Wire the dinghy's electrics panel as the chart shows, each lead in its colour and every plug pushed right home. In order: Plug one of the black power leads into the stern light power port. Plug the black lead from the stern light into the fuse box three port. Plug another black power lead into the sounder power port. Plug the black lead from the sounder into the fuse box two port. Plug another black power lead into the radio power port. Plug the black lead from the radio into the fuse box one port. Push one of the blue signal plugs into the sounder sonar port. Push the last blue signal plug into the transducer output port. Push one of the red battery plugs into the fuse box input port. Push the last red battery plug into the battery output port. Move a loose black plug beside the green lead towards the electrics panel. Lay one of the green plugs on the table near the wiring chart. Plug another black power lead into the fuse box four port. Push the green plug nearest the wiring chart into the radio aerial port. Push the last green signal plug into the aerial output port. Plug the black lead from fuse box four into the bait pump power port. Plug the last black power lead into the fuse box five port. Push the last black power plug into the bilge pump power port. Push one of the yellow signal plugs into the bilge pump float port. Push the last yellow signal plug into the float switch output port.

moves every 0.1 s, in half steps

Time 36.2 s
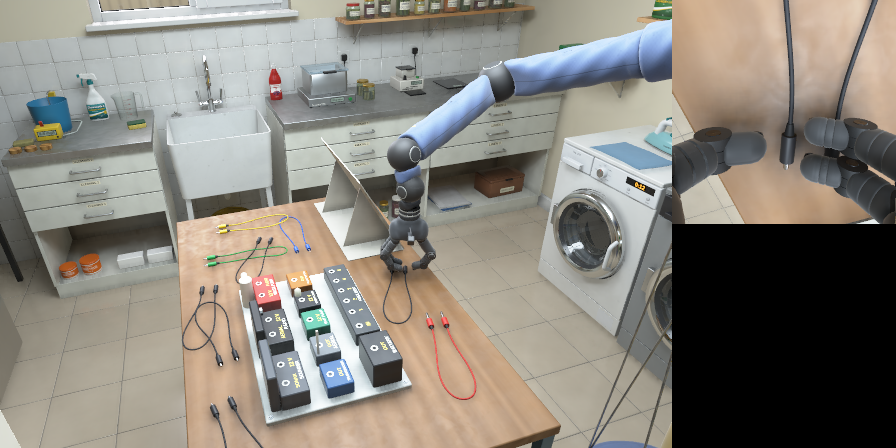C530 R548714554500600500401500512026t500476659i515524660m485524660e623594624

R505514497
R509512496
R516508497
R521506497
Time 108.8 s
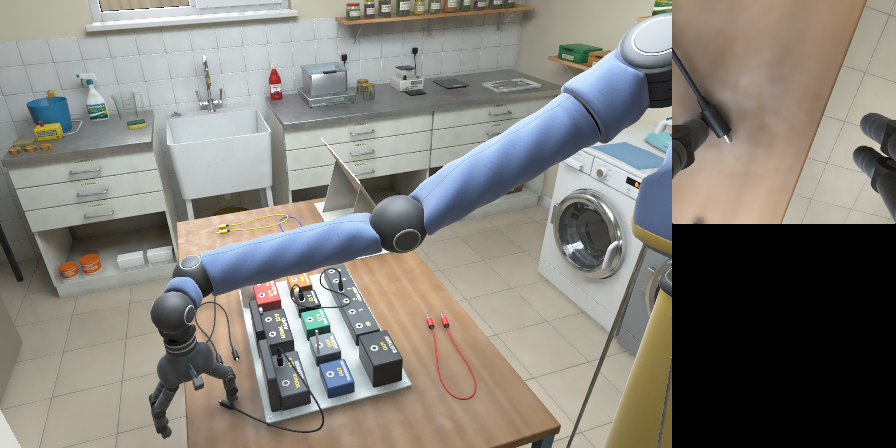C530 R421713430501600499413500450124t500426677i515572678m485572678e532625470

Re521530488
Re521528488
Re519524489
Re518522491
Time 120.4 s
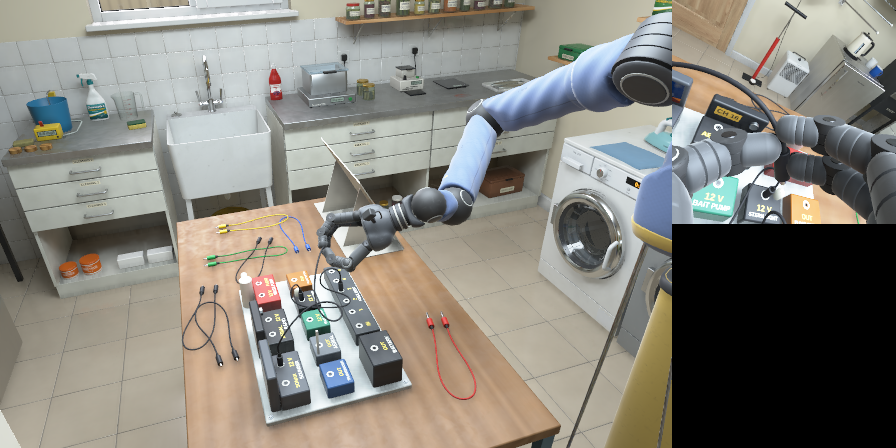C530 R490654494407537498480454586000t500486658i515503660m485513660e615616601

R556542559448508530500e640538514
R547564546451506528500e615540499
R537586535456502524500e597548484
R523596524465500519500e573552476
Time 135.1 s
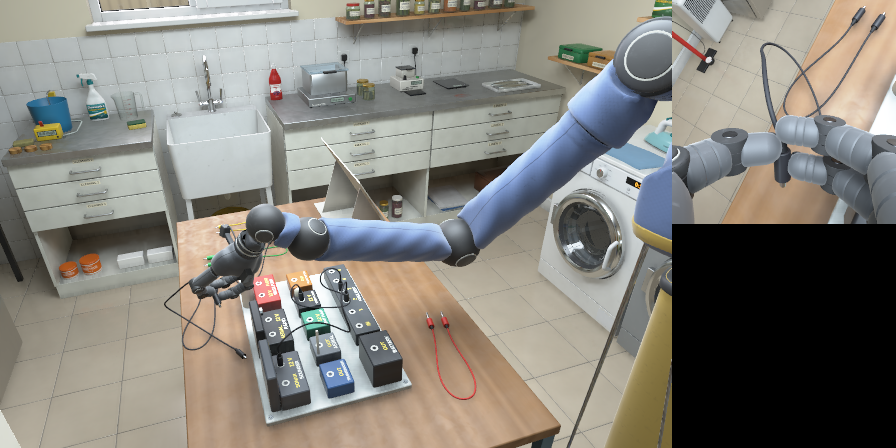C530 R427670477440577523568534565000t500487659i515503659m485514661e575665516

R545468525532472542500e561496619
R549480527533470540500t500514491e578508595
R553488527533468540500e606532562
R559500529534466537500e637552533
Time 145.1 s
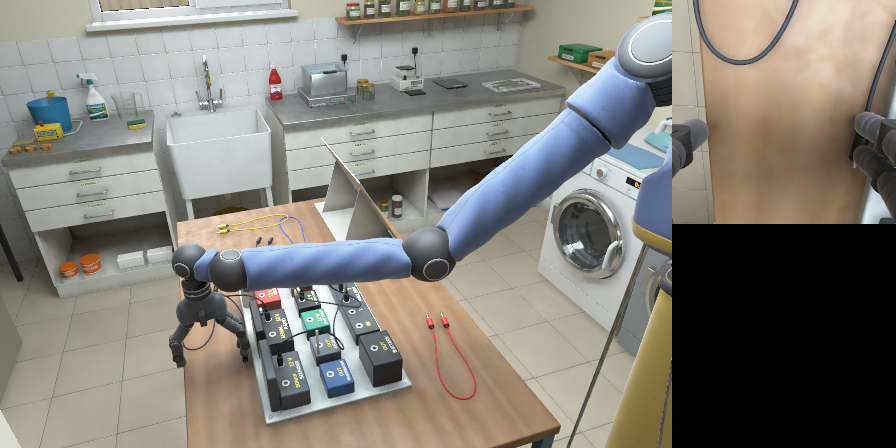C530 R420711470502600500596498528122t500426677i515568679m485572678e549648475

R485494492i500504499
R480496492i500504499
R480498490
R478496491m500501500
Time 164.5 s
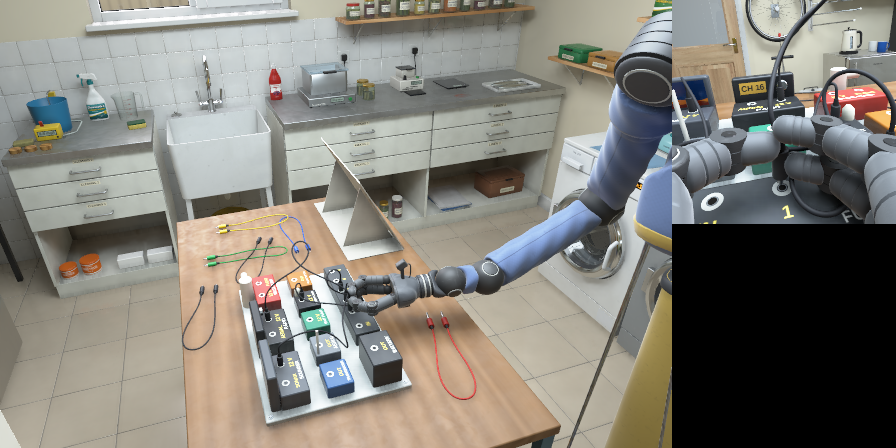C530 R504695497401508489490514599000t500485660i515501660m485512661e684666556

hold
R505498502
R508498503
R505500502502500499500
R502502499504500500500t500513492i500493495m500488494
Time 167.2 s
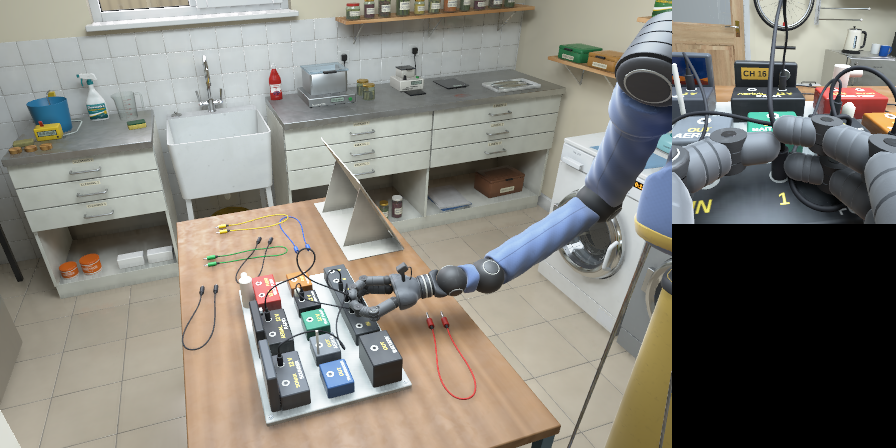C530 R504697497402513489489501599000t500485660i515502660m485511661e683665559

R502496499t500497498i500514500m500506499
R504494500501500502500t500494499i500516500m500508499
R518484500t500493499i500516501m500509500
R531470500i500508501m500505500e521482516
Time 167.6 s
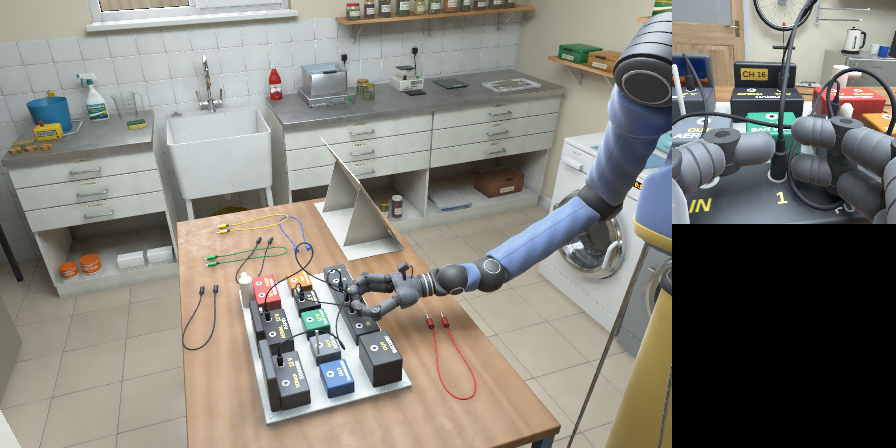C530 R506696497401513489489500599014t500480659i515517660m485518660e685664559

R537460502t500498500e526478521
R535456503e525478519
R530452503503500501500t500501500i500499500e523476520
R523450502507498501500t500501500
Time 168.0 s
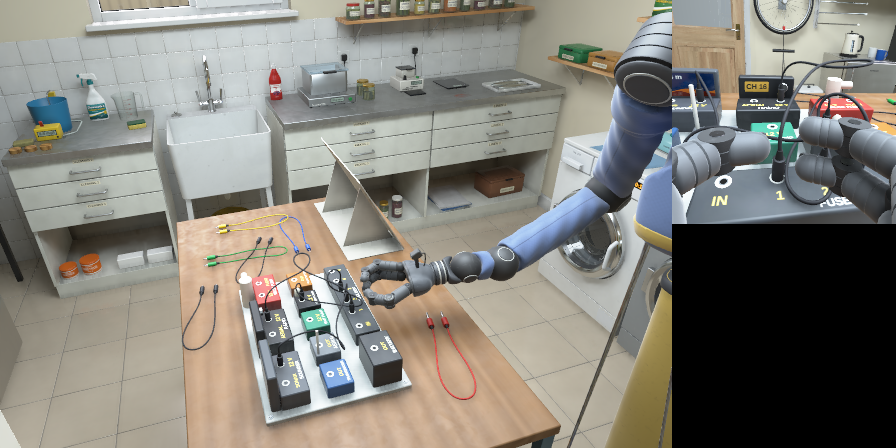C530 R513687498401513489489500599019t500478659i515520660m485520660e691659564

R510446506524490504500
R496440511542480508500
R491432513554476511500
R494430514560474513500e449408605
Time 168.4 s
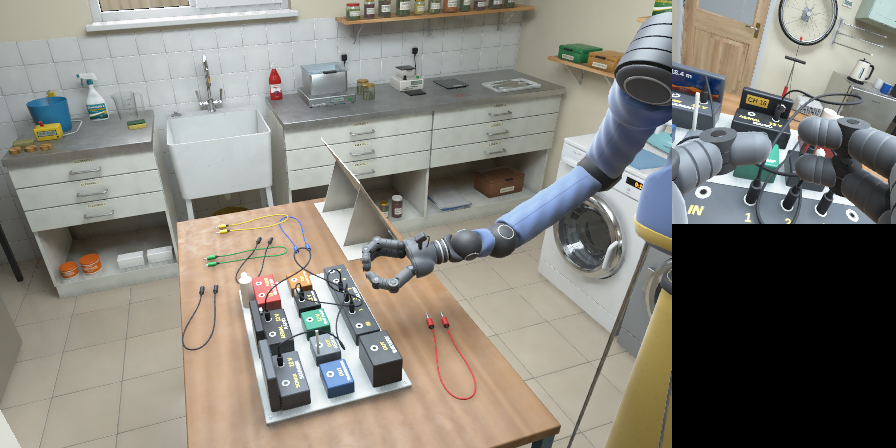C530 R514674500403513480477471593018t500479658i515519660m485520660e687647579

R495436513563474511500
R495448513565478510500
R493458512564480509500
R491466513565480506500e475440545
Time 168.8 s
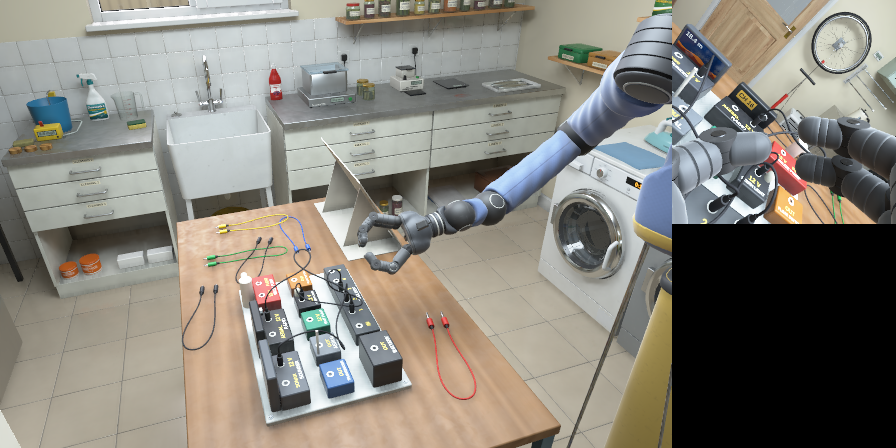C530 R513662504406518471467429562018t500479658i515519660m485520660e676626598

R490472516566478503500e502472517
R492478520565476501500e508490503
R491482518564474498500e496492506
R491488518564474495500e478492509
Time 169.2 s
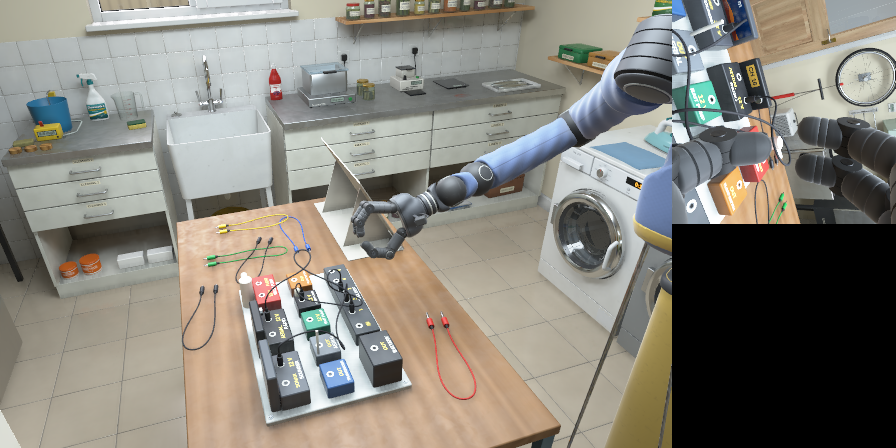C530 R511658508412533467461409513018t500479658i515519660m485520660e677623600

R490490520564472493500e464490513
R490492520562468494500e453488514
R490492520559466493500e441488516
R491492522558464492500e429490515
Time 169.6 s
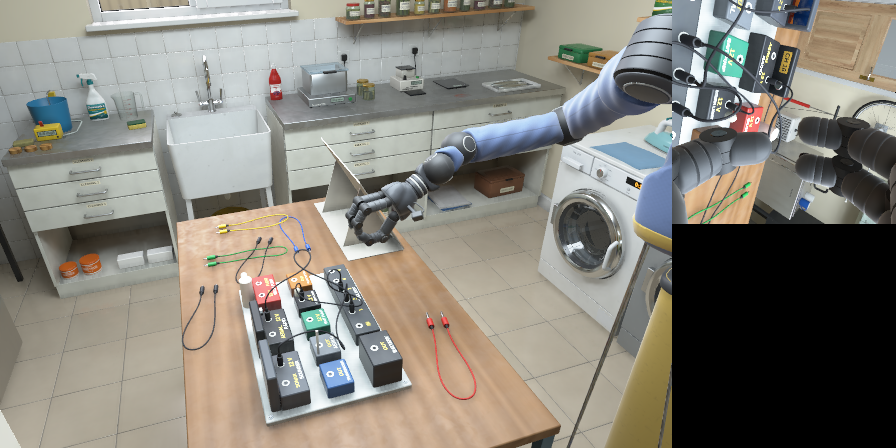C530 R509657513421552467461417461018t500479658i515519660m485520660e669622602

R489494523556460491500e417492512
R488494526555456489500e410496508
R485494529551452491500e407494506
R484494535550450493500e410486508
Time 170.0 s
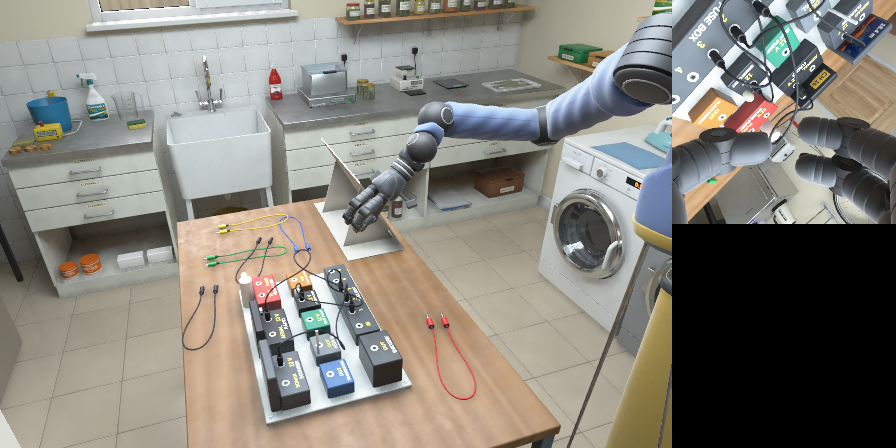C530 R507657520435569469478443421018t500479658i515519660m485520660e653623603

R482494540548448494500e416472515
R478494542545448496500e420444524
R467492547542446499500
R453488554538444506500
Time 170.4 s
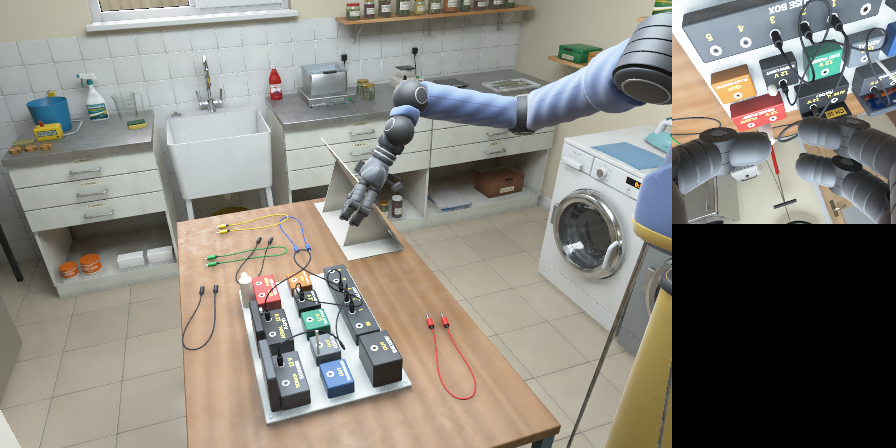C530 R502656530448580471514474404018t500479658i515519660m485520660e638613607

R435480563536446514500
R423476565533452517500
R429478555527462518500
R448482539519474515500e472492498
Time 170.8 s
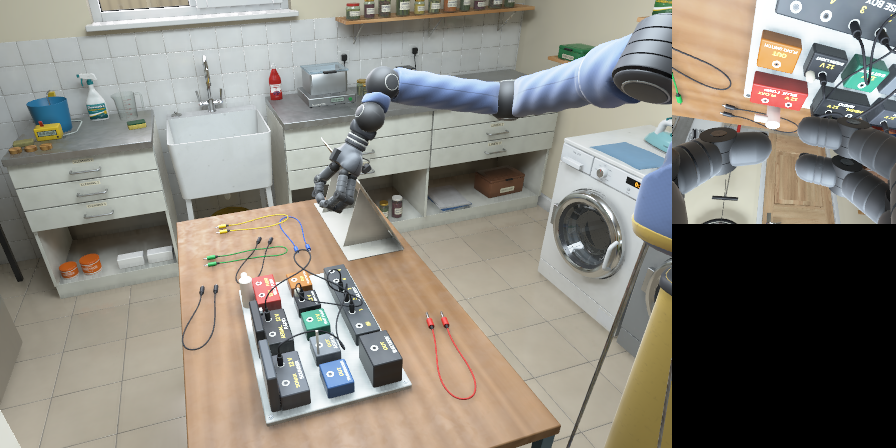C530 R487653544450581471550500414018t500479658i515519660m485520660e628604610

R474488519512486510500e484506495
Re496510495
hold
hold
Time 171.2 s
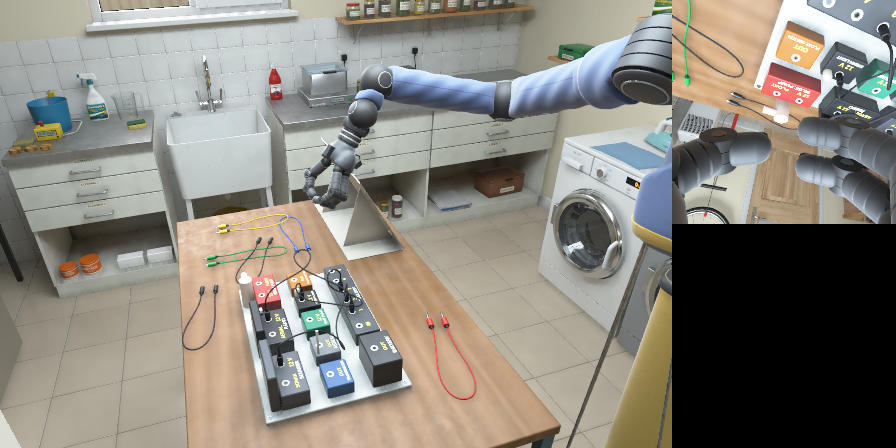C530 R483651547448581472556507417018t500479658i515519660m485520660e626605609

R502498499
hold
R499498498
R499500498
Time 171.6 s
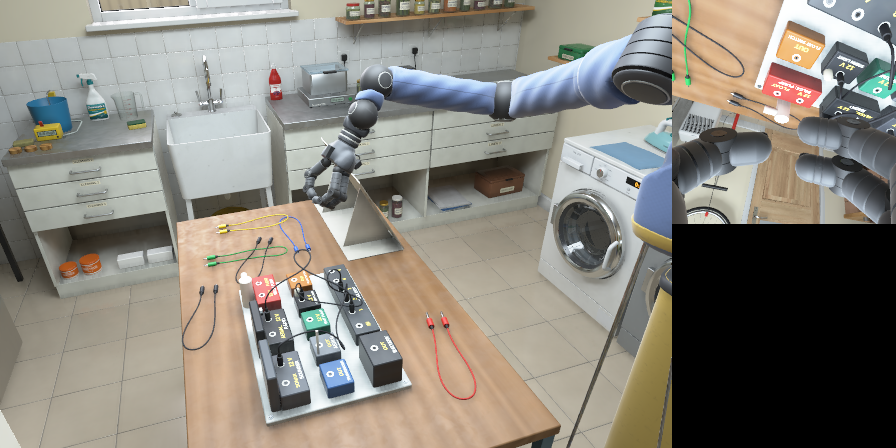C530 R483652547448581472555507417018t500479658i515519660m485520660e626605609

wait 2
R501496497
hold
R496502506502500499500t500496500i500504500m500503500
R486514527505496496500
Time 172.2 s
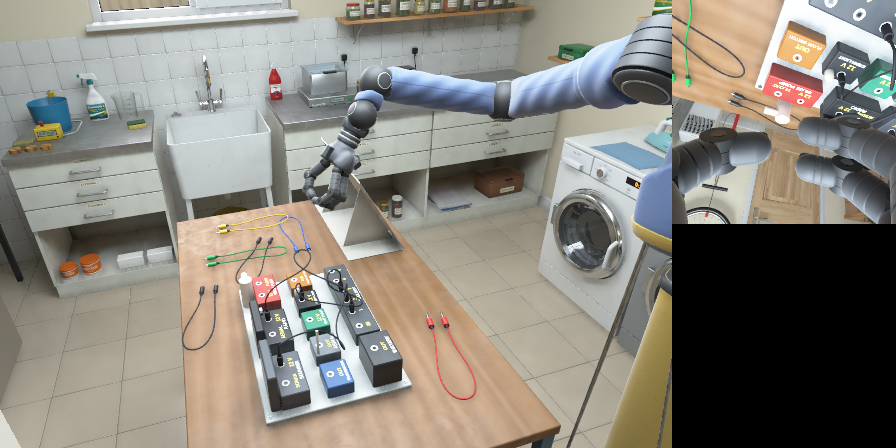C530 R482652548448581472555507417019t500479659i515520660m485520660e625605609

R475528548507490492500
R463540565508486489500
R457550577514480487500
R457558581521472488500
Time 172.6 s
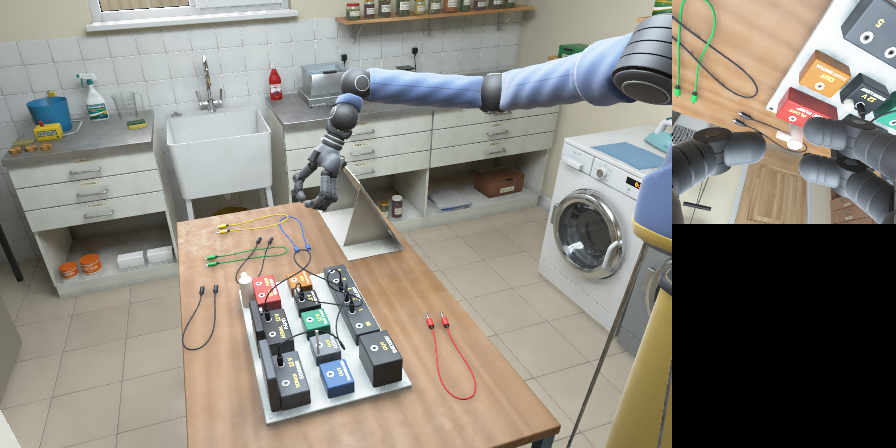C530 R475662562458587472565507425025t500475659i515523660m485523660e615598610

R464562578528464489500
R479562566533454490500e421458483
R492560553534448492500e424460482
R505558538534446492500e434460483
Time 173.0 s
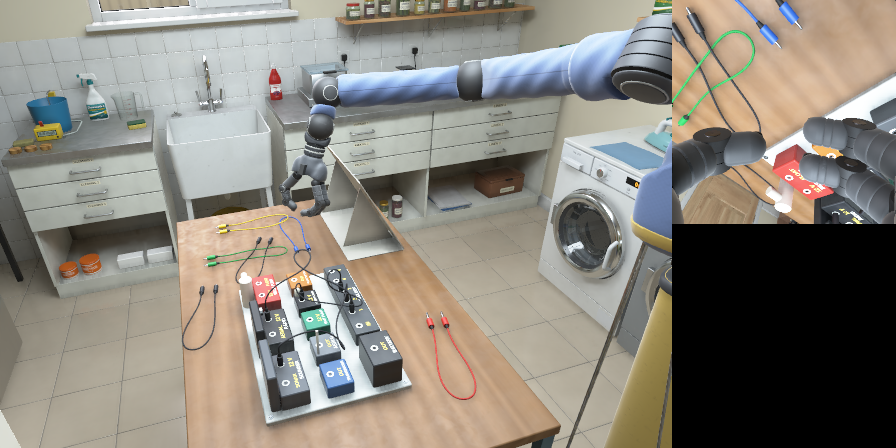C530 R469677578474594480587514454025t500475659i515523660m485523660e600587607

R512554530534444492500e437472480
R512552525531442491500e436468478
R511550523528444489500e434466474
R511548522525448488500e435472472
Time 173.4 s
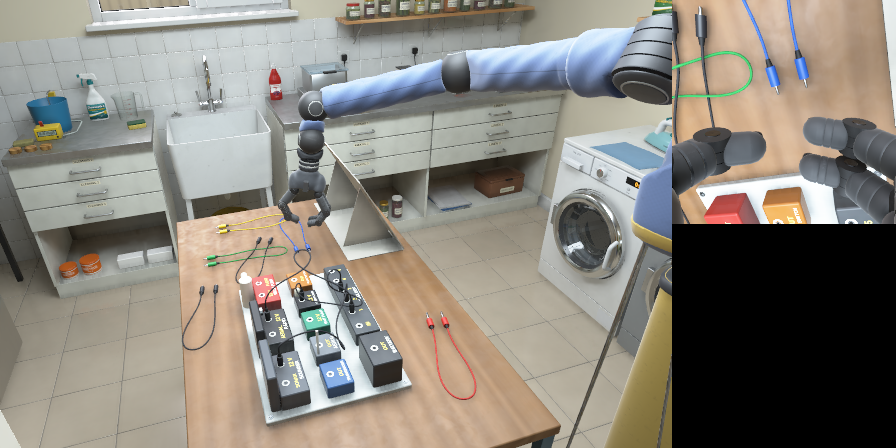C530 R471690584487599494599513499025t500475659i515523660m485523660e588581604

R509542518521452488500e437468471
R509530513515464490500
R509516509510478493500
R508504503504490498500
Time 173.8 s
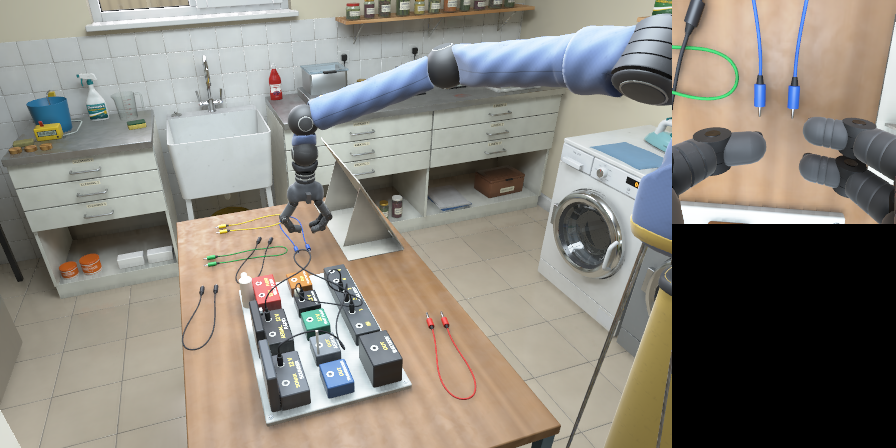C530 R472698588496600503596503528025t500475659i515523660m485523660e579575600

R504496500500498500500
R506496499
hold
hold
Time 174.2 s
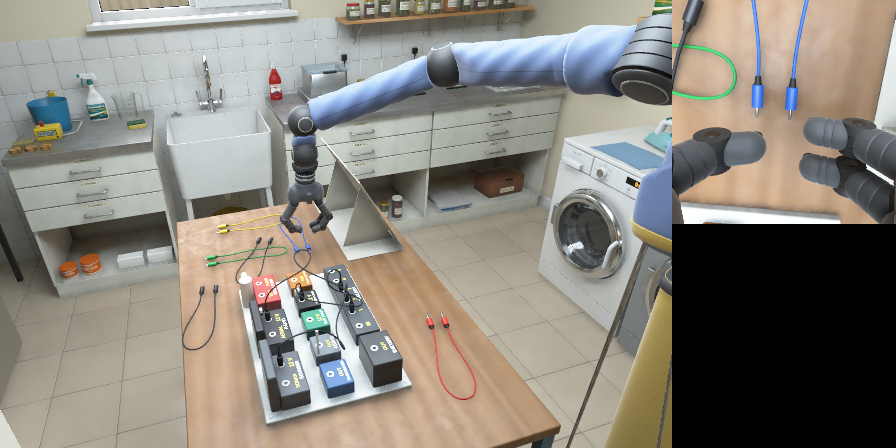C530 R472698588496600503596503529025t500475659i515523660m485523660e578575599

hold
R507496496
hold
R505496497
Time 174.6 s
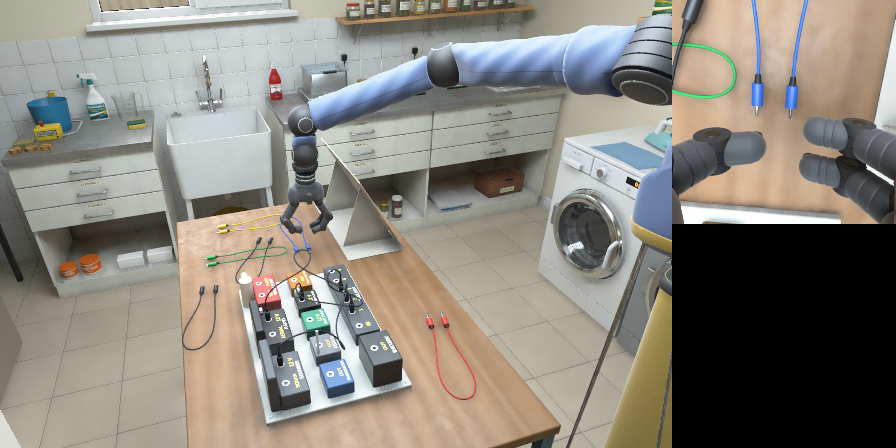C530 R473698588496600503596503529025t500475659i515523660m485523660e579575599

hold
hold
R504516513499500498500
R502538528498500496500
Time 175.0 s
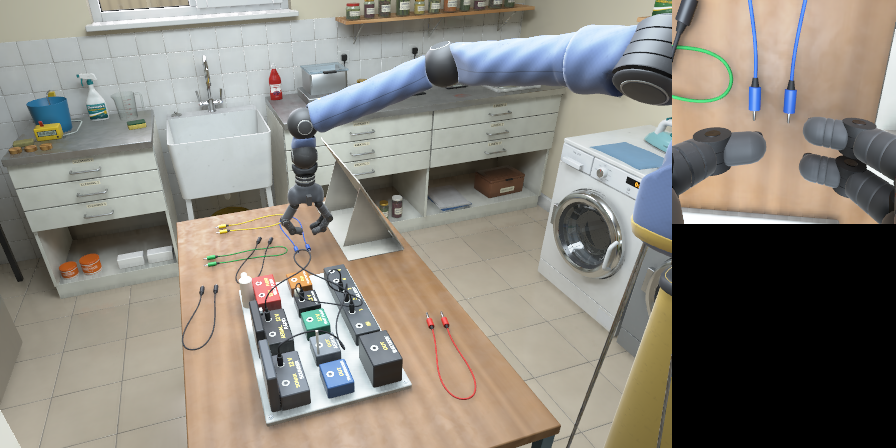C530 R473701590497600503596502529025t500475659i515523660m485523660e577574599

R501544533498502496500
R501542533496502497500e441462466
R505536529496502497500e436444460
R504522518e431428454
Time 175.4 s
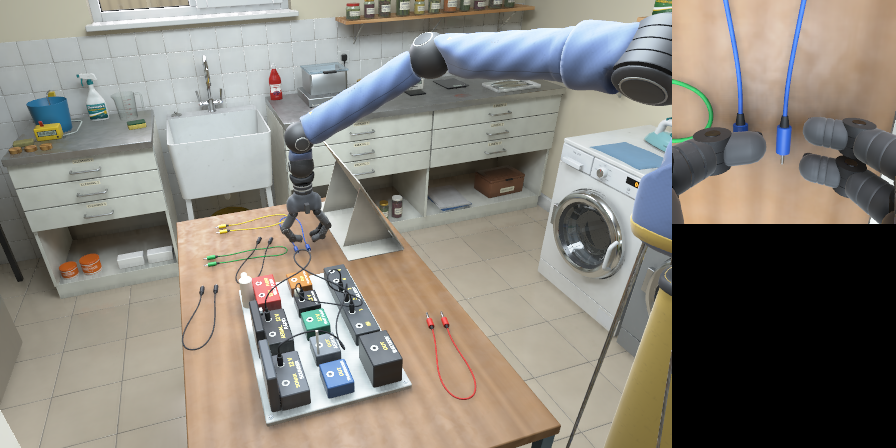C530 R471712596500600500596500527025t500475659i515523660m485523660e566567592

R505514511e426418445
R509510505e426422436
R517508498e444444445
R525506497e462470463
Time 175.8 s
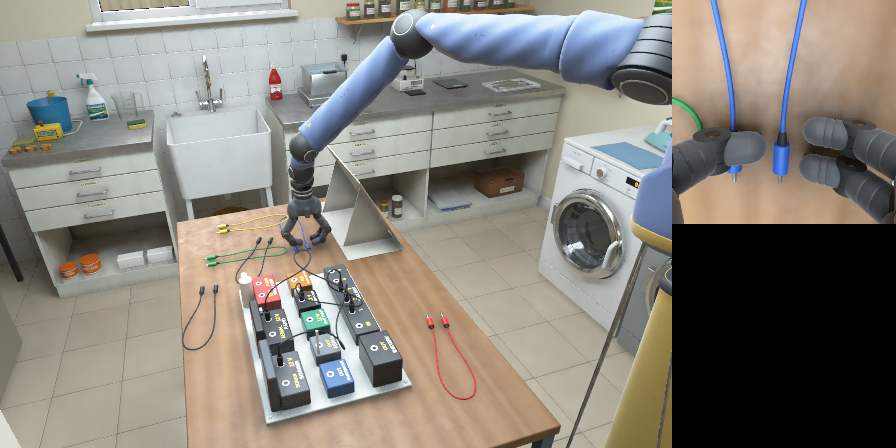C530 R472716598500600501596499527025t500475659i515523660m485523660e553551582

R526504503
R529502506
R529502506500500500500
R530506503
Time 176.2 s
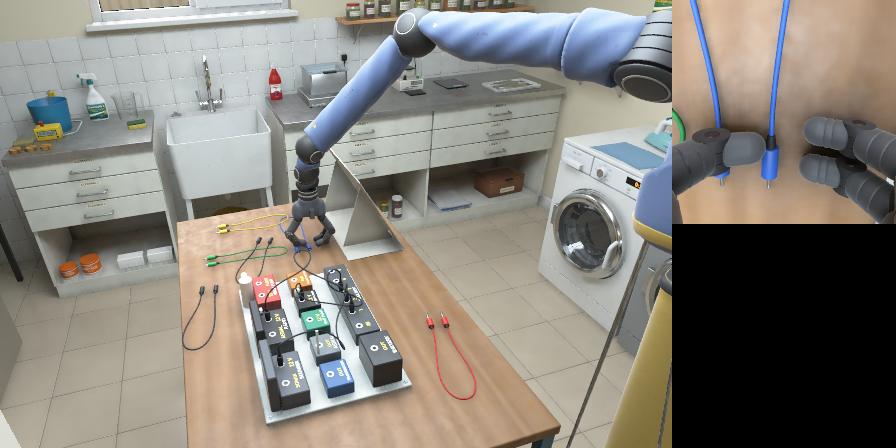C530 R474717599499600500596501527025t500475657i515523660m485523660e554551583

R528506502
R527506500t500500502
Rt500500503
Rm500502502
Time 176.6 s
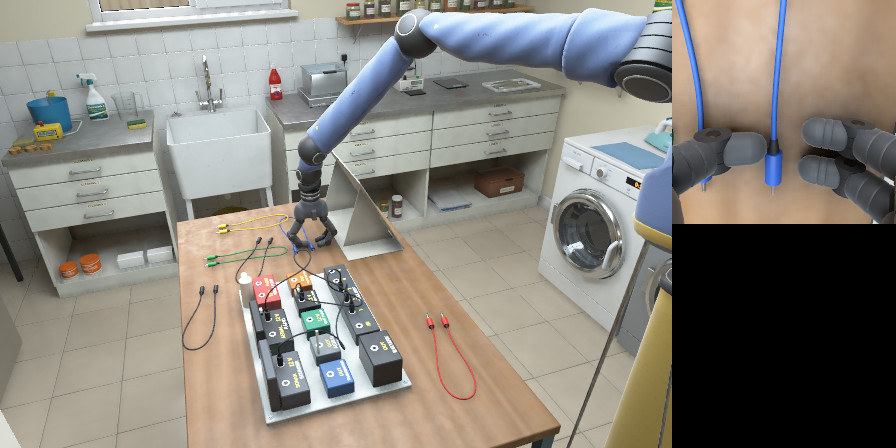C530 R476719599499600500596501527023t500476657i515522658m485522658e554552583

Ri500502503m500502503
Ri500502503m500502503
Rt500498503i500502503
R518492500i500503503m500503503
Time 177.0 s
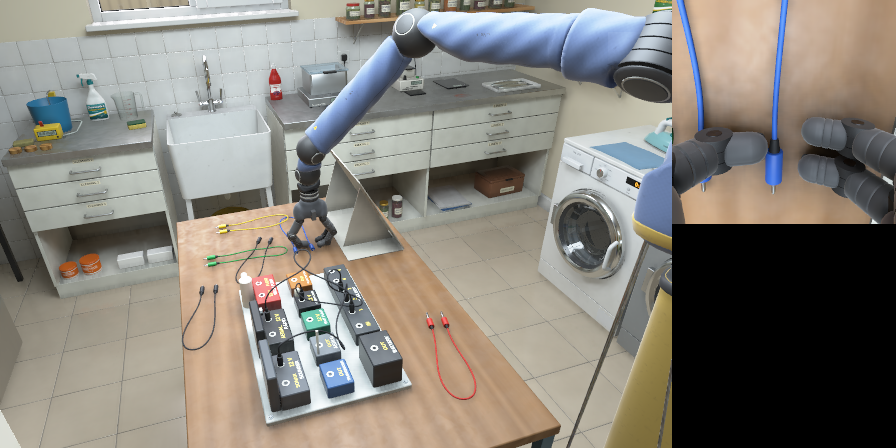C530 R476718599500600500596500528023t500476658i515522659m485522659e554551582

Rt500498503
R515494499t500498502m500503502
Ri500503502m500503502
hold
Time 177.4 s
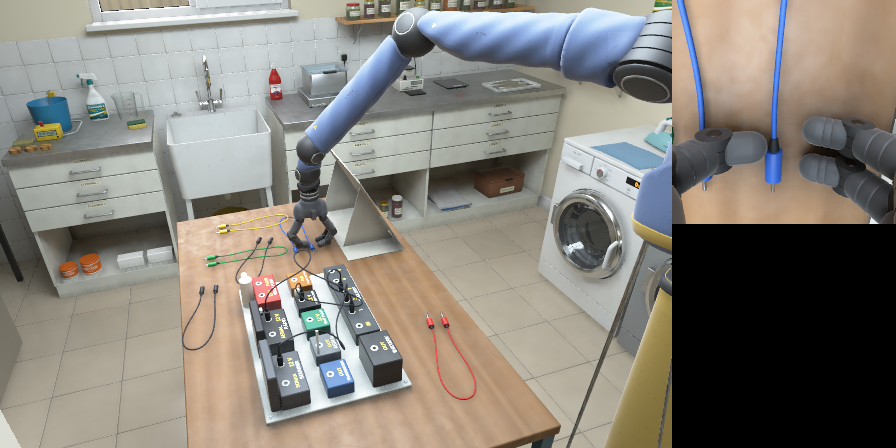C530 R476718599500600501596500528024t500476659i515523660m485523660e554550582

R516496497i500504502m500504502
R517494494t500497501
R519494493
Ri500503501m500503501
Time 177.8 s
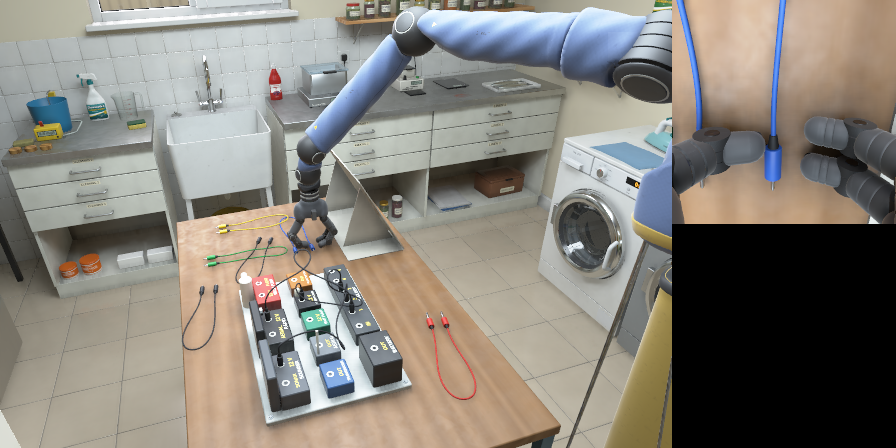C530 R476718598500600501596500527027t500474659i515524661m485524661e554550582

hold
hold
hold
Rt500505500i500495500m500496500
Rt500506500m500495500
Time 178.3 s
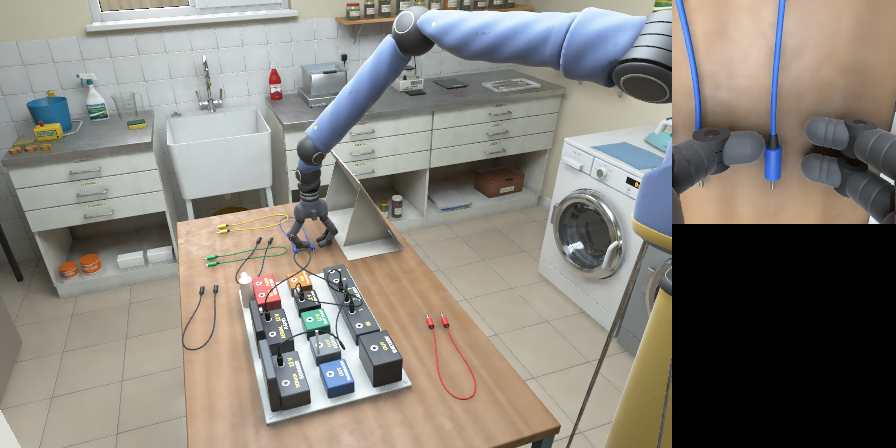C530 R476718598500600501596500527025t500476659i515523661m485523660e553550582

Ri500494500m500494500
Rt500504500i500495500m500495500
Ri500495500m500495500
Rt500502500i500495500m500495500
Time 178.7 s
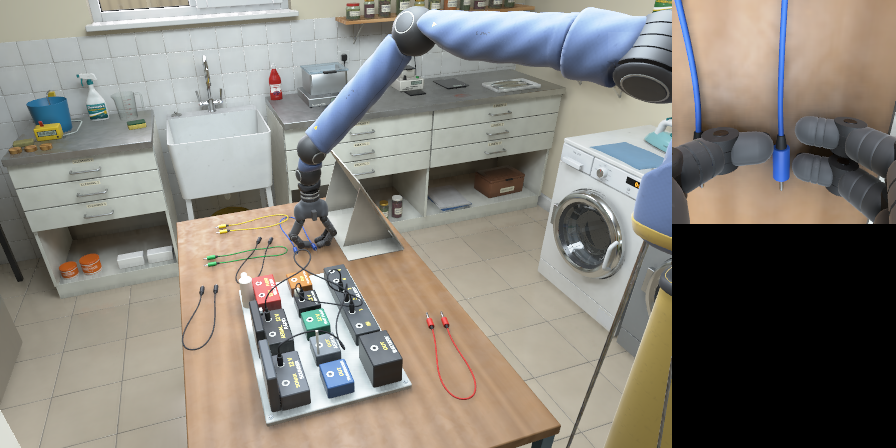C530 R476718598500600501596500528013t500481659i515517660m485517660e554550582

Rt500503500i500495500m500495500
Rt500504500i500495500m500495500
Rt500499500i500495500m500499500
Ri500495500m500501500
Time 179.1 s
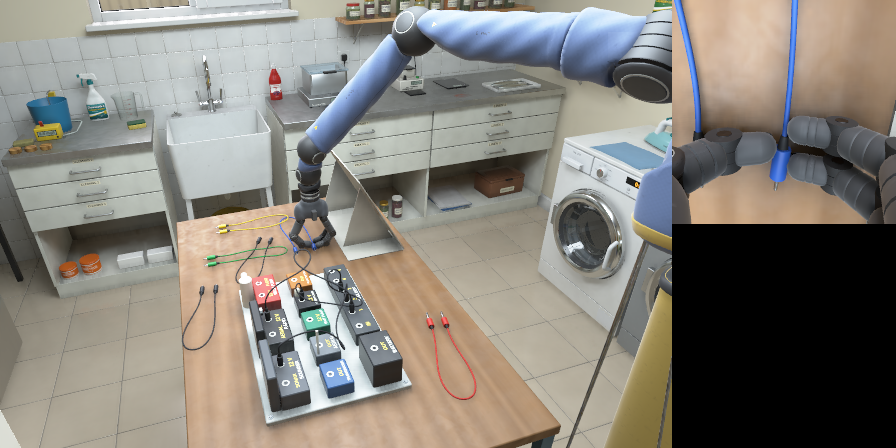C530 R477718598500600501596500528007t500482658i515511660m485513660e554550582

Ri500495500
Ri500495500
Ri500495500
Ri500495500
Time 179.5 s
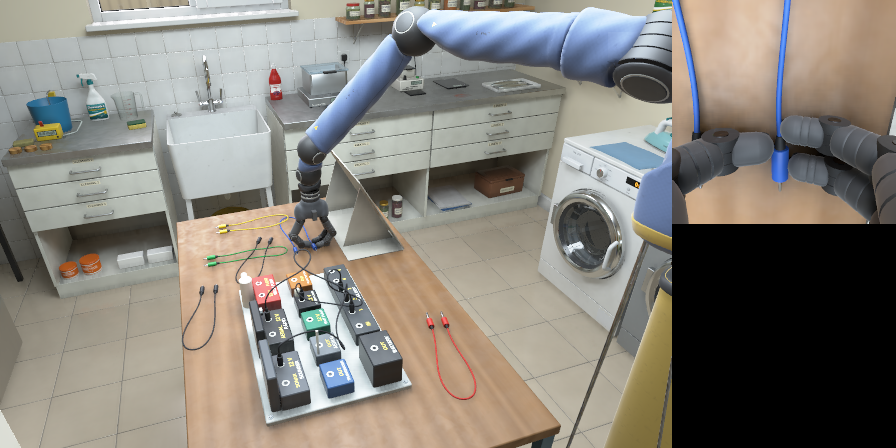C530 R477718598500600501596500527007t500481658i515506660m485514660e554550582

Rt500504499i500498499m500498499
Rt500510496i500495497m500493497
Rt500515493i500492494m500489495
Rt500514493i500491494m500489495
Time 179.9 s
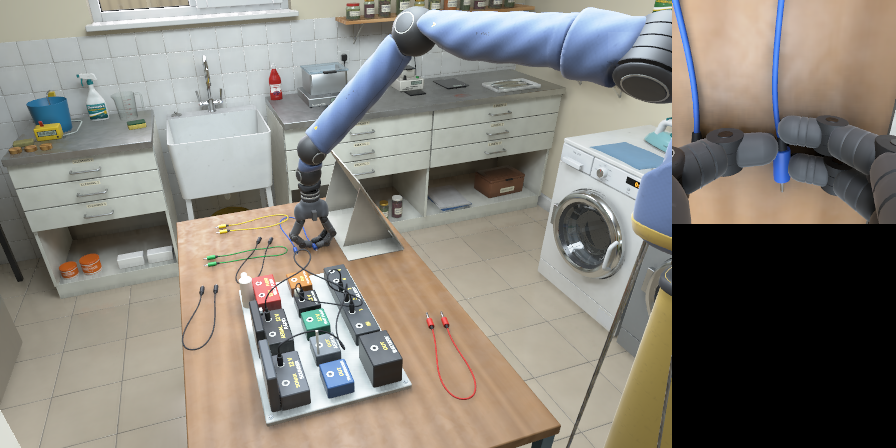C530 R477718598500600501596500527002t500485657i515505659m485514659e554550582

Rt500513493i500490494m500488495
hold
hold
R512484497
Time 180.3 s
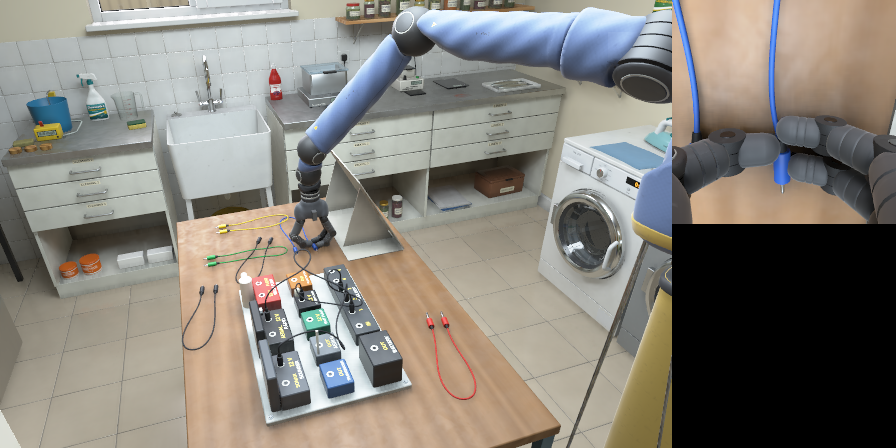C530 R477718598500600500596500527000t500486657i515504659m485513660e554550582

R509472496
R507458496t500511494i500492496e485462483
R505446497t500509496i500494497m500491496
R500442496
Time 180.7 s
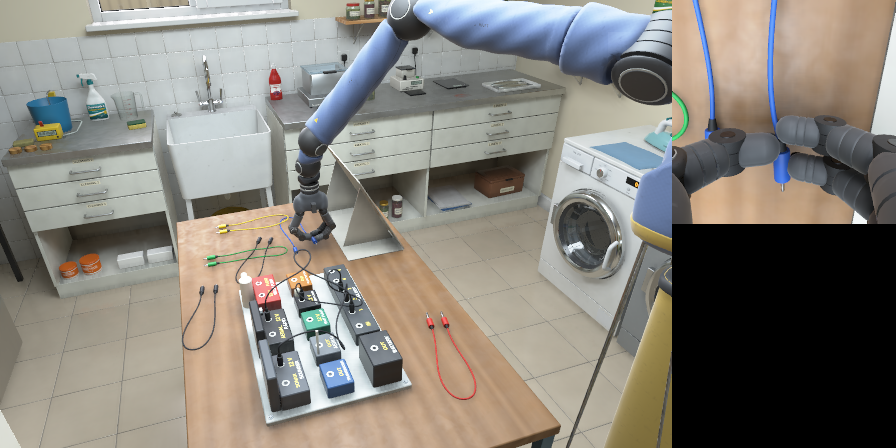C530 R476710598500600501596500527001t500485658i515504659m485513660e550539578

R496442493501500497500i500493496
R496436493503500492500m500490495
R499426489502500486500t500508496i500494497m500491496
R503408487506500479500t500509495i500493496m500490495
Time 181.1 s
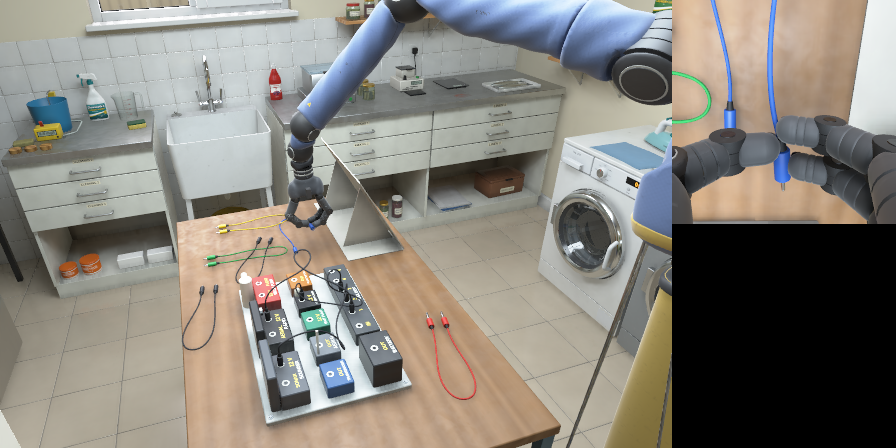C530 R475695596507600503596492527001t500485658i515504660m485514661e548528574

R506396486507502474500t500511494i500492495m500489494
R509388482508502471500t500512493i500491494m500487493
R512384483509500469500t500513492i500490494m500486493
R516386483507500470500
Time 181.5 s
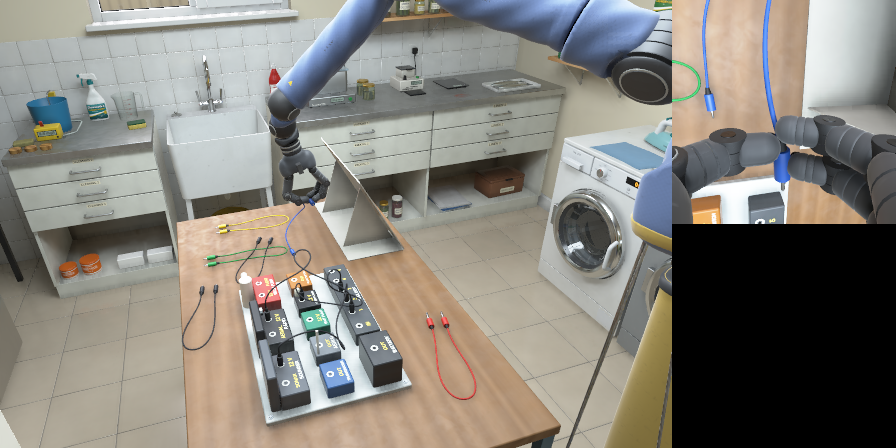C530 R477671594527596509592472525000t500486658i515503659m485513661e541514560

R523390482506502472500
R531394478504502476500t500514492
R541400471499502480500
R555406466493502486500e499440453
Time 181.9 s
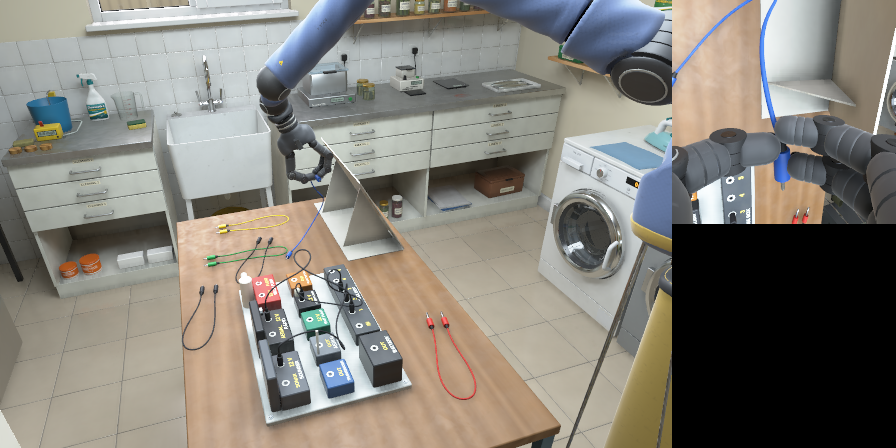C530 R485649588541591509588458524000t500486658i515503659m485513661e538500547

R564414462489504492500e512430465
R564428462489504496500e528440493
R558444463488502499500
R554454465487502500500
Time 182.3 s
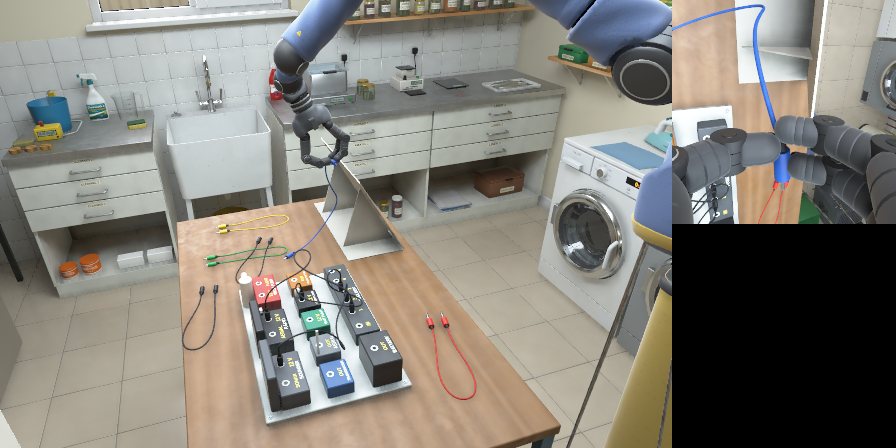C530 R497635580541591502588459525000t500486658i515503659m485513661e548482546

R554458465486502503500
R555460462486502503500
R553460458484502503500
R556462455483502506500
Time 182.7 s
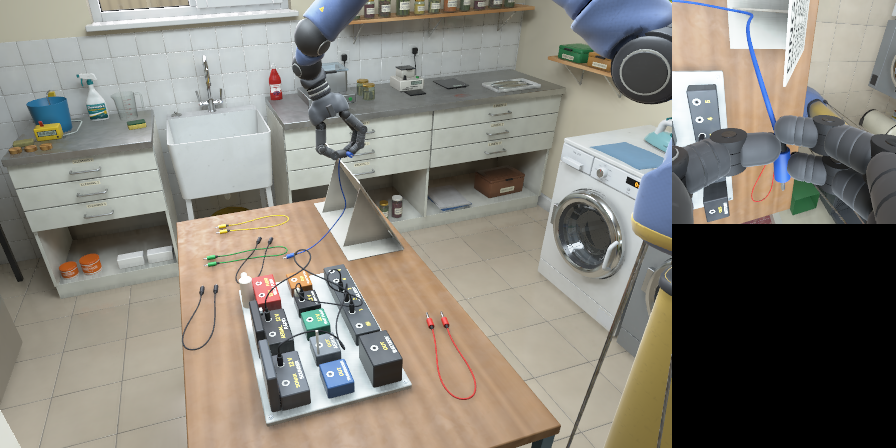C530 R508627571538592491590466528000t500486658i515503659m485513661e562470554

R560464450483500506500
R561464448481498507500
R564466444479494508500
R567470441478492509500
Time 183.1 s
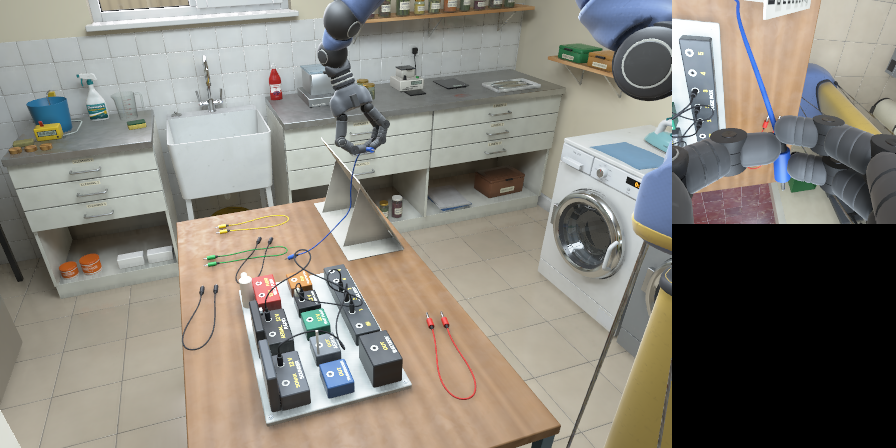C530 R522620559532592479591476535000t500486658i515503659m485513661e581462564

R569474431474490511500
R573482422470488512500
R577486420471486514500
R577488420472484516500
